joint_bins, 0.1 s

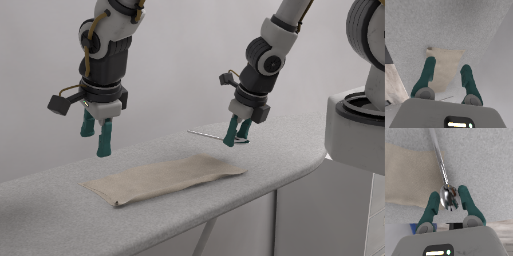R joints -26 46 2 107 -42 11 58, 475 10 943, 33 5 -94, 15 -99 0, 36. L joints 43 41 23 103 -13 24 -113, 502 345 1010, 30 -3 -95, 95 -11 31, 50. Torso joints 776. Camera -229 790 1299, 70 -65 -31, -68 -73 -1

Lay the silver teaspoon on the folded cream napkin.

138 130 140 124 125 131 112 92 128 128 128 128 128 128 128 176 128
